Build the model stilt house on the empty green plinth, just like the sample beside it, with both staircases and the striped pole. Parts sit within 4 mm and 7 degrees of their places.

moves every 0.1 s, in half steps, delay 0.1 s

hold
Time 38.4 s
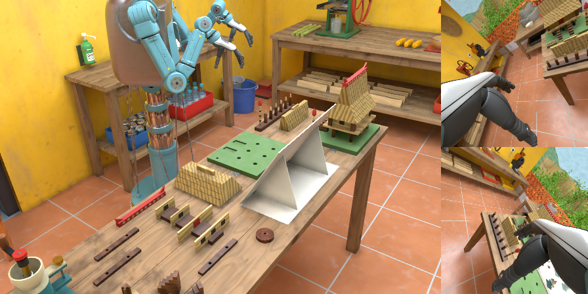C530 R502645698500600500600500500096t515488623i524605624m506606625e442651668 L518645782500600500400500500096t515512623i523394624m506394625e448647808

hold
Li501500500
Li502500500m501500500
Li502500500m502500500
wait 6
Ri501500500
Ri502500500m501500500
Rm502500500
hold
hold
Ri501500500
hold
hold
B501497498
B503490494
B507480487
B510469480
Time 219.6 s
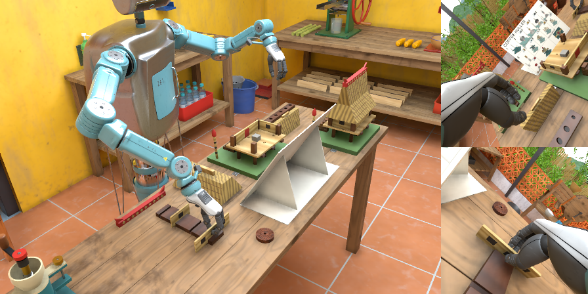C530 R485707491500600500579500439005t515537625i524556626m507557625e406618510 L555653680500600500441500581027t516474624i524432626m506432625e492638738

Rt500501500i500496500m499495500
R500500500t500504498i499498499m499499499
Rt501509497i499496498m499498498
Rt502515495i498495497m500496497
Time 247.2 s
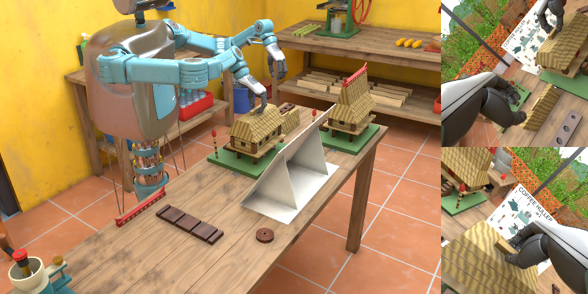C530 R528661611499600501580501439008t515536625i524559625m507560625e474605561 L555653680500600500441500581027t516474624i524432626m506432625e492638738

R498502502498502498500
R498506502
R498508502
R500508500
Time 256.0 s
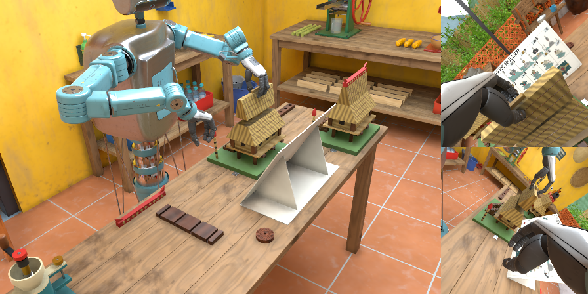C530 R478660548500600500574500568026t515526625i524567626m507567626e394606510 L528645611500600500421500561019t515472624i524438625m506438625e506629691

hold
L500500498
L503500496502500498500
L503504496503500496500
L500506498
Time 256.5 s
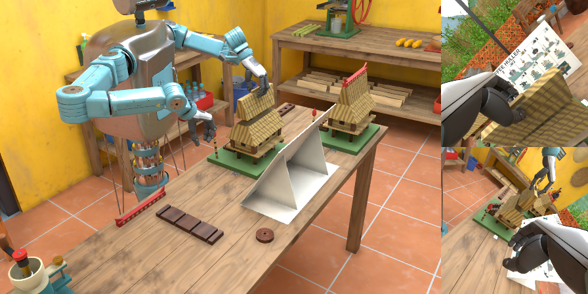C530 R478660548500600500574500568026t515526625i524567626m507567626e394606510 L528645611501600501421500561019t515472624i524438625m506438625e506629691

L500508500
L500508502
L500510502
L500510500t501482495i498508498
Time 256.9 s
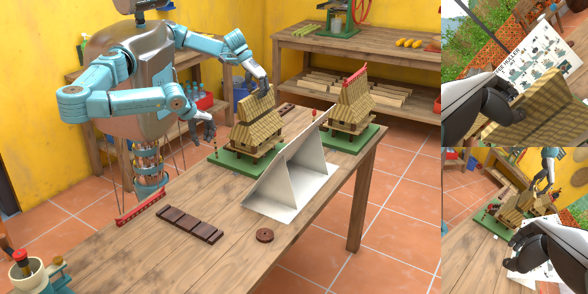C530 R478660548500600500574500568026t515526625i524567626m507567626e394606510 L528647611502600501421500561019t515472624i524438625m506438625e506630691

L498510500
L498510498
L500510498
L500510500
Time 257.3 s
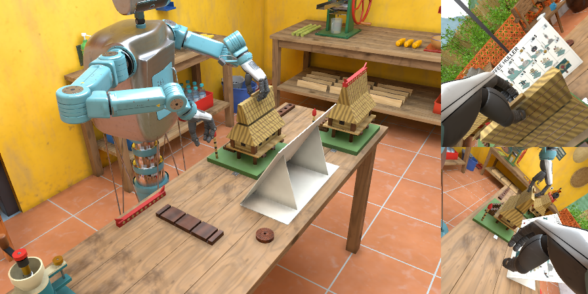C530 R478660548500600500574500568026t515526625i524567626m507567626e394606510 L528649610502600501421500561019t515472624i523437625m506437625e506632691

L502510502
L502510500
L500508500
hold
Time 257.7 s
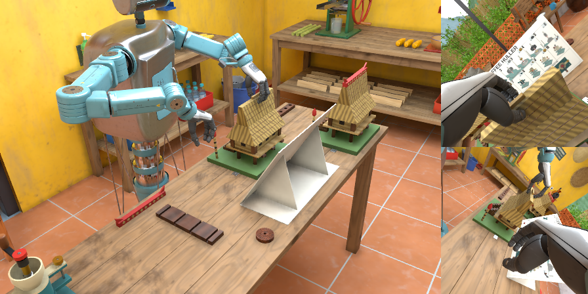C530 R478660548500600500574500568026t515526625i524567626m507567626e394606510 L529651611502600501421500561019t515472624i523437625m506437625e505633692

L500504500
hold
hold
R487510496500490500500t500498500i500502500m500502500 L500502500t501487496i500506498m500506497
R475520492498478500500 Lt500495499i500502499m500502499
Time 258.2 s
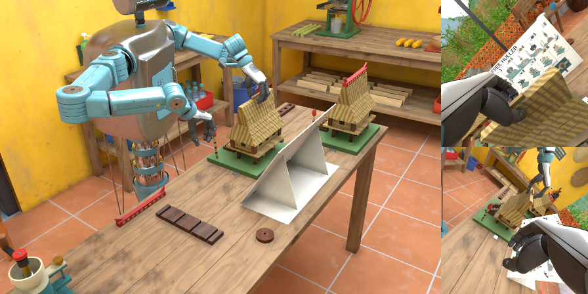C530 R477660548500600500572500570027t515526625i524568626m507568626e393606510 L529651611502600501421501561019t515472624i523437625m506437625e505633692

R463530489500468500500 Lt500501500i500499500m500499500
R459536489500462502500 Lt500501500i499499500m500499500
R456538486500460502500 Lt500502500i500498500m500498500
R454536486500460500500 L500496500t500502500i500498500m500498500
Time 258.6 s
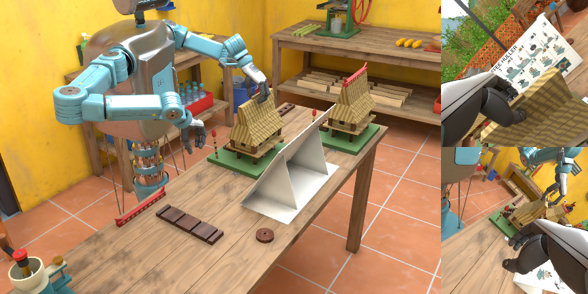C530 R469667545500600499552501586030t515524625i524569626m507569626e390607510 L528651611502600501421500561024t515474624i523435625m506435625e505633692

R454534484500460500500 L500472498t500505500i500493500m500493500
R456534484500458500500 L502444502500502500500t500506500i500493500m500493500e514454498
R456536484500458500500 L510430526500504500500t500503500e520440524
R454536484500460500500 L521432556500508500500e518450550
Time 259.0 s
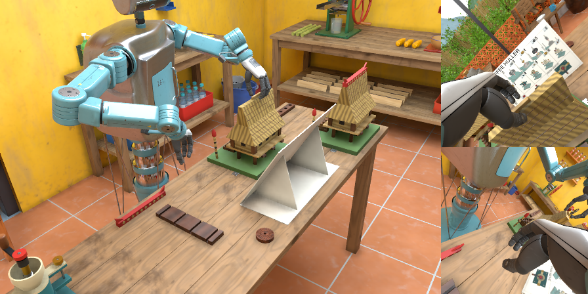C530 R459675542500600500524500597030t515524625i524569626m507569626e389607510 L529642612502600502422500562036t515479624i523428625m506428625e508625693

R456534484498460502500 L526448584500512502500
R458534485498460502500 L528464596500514502500
R458534485500460500500 L529478603500516502500
R456534486500460500500 L532488605500518502500
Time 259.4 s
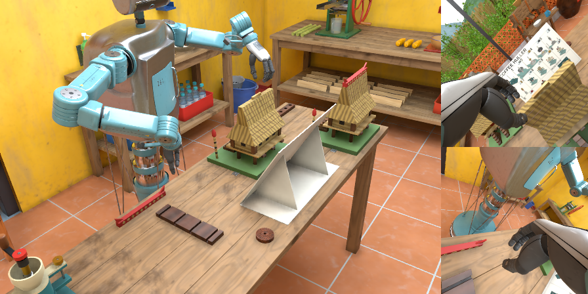C530 R450682539501600500496500600030t515524625i524569626m507569626e389608510 L535634631501600501428500570036t515479624i523428625m506428625e508622710

R454534486500458502500 L534498606500516500500
R456536484500458502500 L537508604500516500500
R458536483500460500500 L537516604500516502500
R456536482498460500500 L535520604500516502500
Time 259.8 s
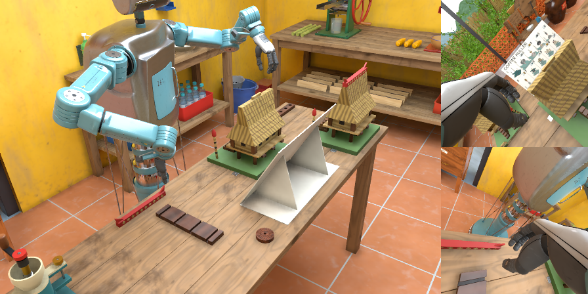C530 R441689536501600500466500594030t515524625i524569626m507569626e390609510 L542635653501600500437500578036t515479624i523428625m506428625e503624729

R454534482498460500500 L527522598500514502500
R454534482500460502500 L525524590502512500500
R456534484500460502500 L518520568502510500500
R458536486500460500500 L514514545500506500500
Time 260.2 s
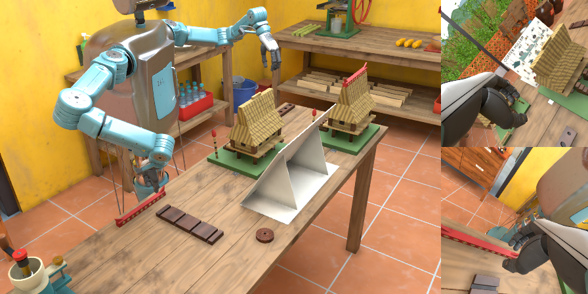C530 R431697532500600500441500580030t515524625i524569626m507569626e391610510 L548639671500600500445500583036t515479624i523428625m506428625e496625741

R458534486500462500500 L508506522500504500500
R462530487500466500500
R471524491498474500500
R479516494498482500500
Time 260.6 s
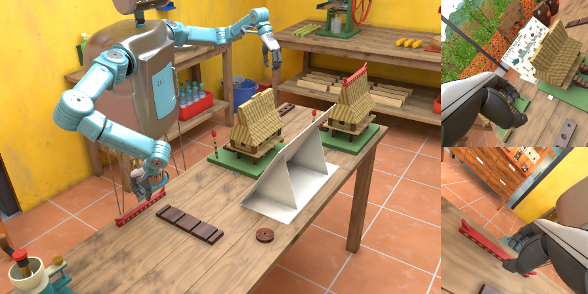C530 R423703530501600500423501564030t515524625i524569626m507569626e391611510 L549640674500600500446500584036t515479624i523428625m506428625e495625742

hold
R496502499
hold
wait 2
R500524502
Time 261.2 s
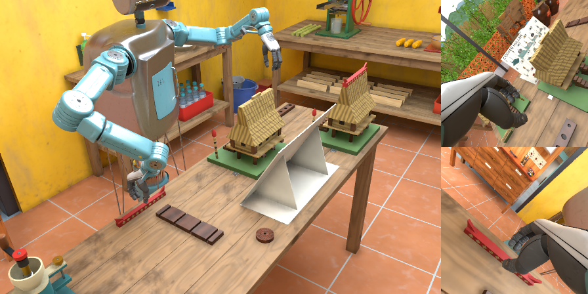C530 R422704529501600500421501561030t515524625i524569626m507569626e391611510 L549640674500600500446500584036t515479624i523428625m506428625e495625742

R497548504502500502500t501505500i500496500m500496500
R497552504t501507500i500494500m500494500
R500540502i500494500m500494500
R500522500t500506500i500494500m500494500
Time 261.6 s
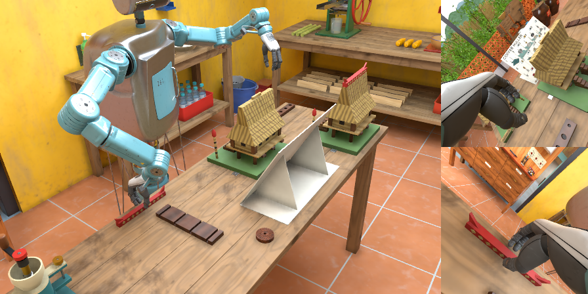C530 R422712530499600500421499561020t515529625i524565626m507565626e396615510 L549640674500600500446500584036t515479624i523428625m506428625e495625742

Rt500505500i500494500m500494500
Rt499500500m500494500
Rt500505498i499497499m499497498
Rt501511496i499496498m499496497
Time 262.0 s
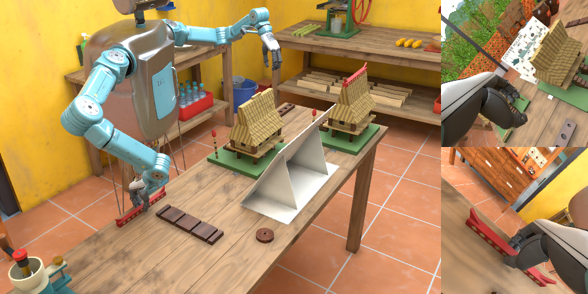C530 R421714530500600500421500561015t515530625i524560626m507560626e396615510 L549640674500600500446500584036t515479624i523428625m506428625e495625742

Rt501516495i499495498m499495497
hold
Ri499494498
hold
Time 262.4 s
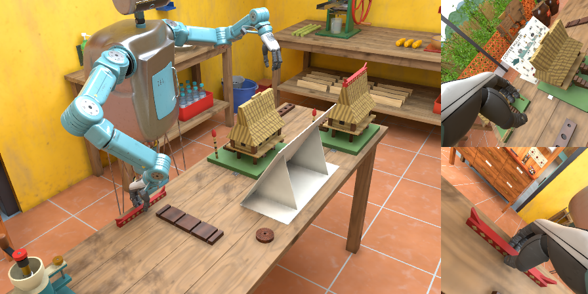C530 R422714530500600500421500561013t515532624i524560626m506561625e396616510 L549640674500600500446500584036t515479624i523428625m506428625e495625742

R502486502500502500500
R505460505500506500500
R516438513500514500500
R532430526500526500500
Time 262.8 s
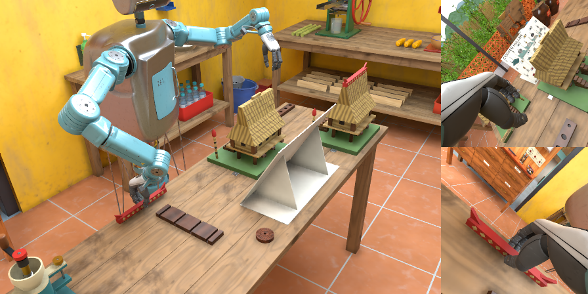C530 R423707531500600500424500565013t515532624i524561626m506561625e393613510 L549640674500600500446500584036t515479624i523428625m506428625e495625742

R543434534500536500500
R547440535500540500500
R547444535500540500500
R547446535500538500500
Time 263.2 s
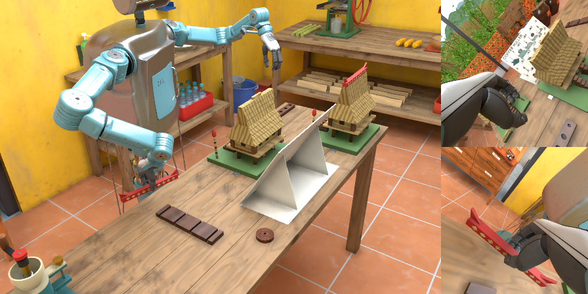C530 R432694538500600499444500583013t515532624i524561626m506561625e390610510 L549640674500600500446500584036t515479624i523428625m506428625e495625742

R546444537502538500500
R544442536502540500500
R545442534500540498500
R545444534500538498500
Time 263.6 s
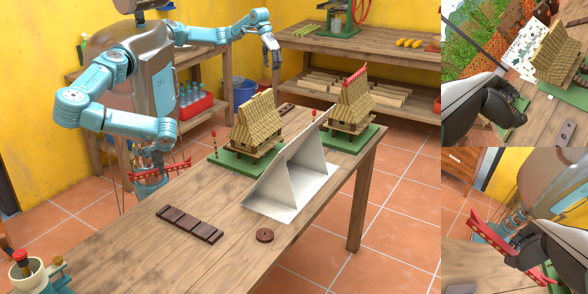C530 R442682546500600499469500595013t515532624i524561626m506561625e389608510 L549640674500600500446500584036t515479624i523428625m506428625e495625742

R545444532500538500500
R547444533502538500500
R547446535502538500500
R547448535500540500500
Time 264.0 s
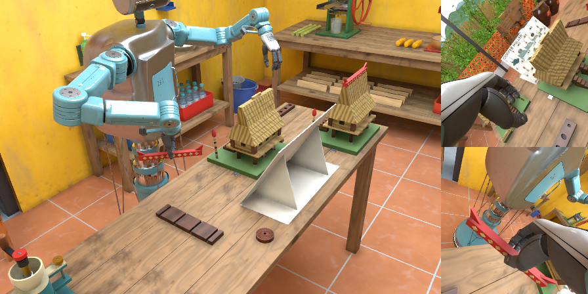C530 R452670553500600500496500600013t515532624i524561626m506561625e390607510 L549640674500600500446500584036t515479624i523428625m506428625e495625742

R547450535500540500500
R547452535500538498500
R547454535500538498500
R547454535500540500500
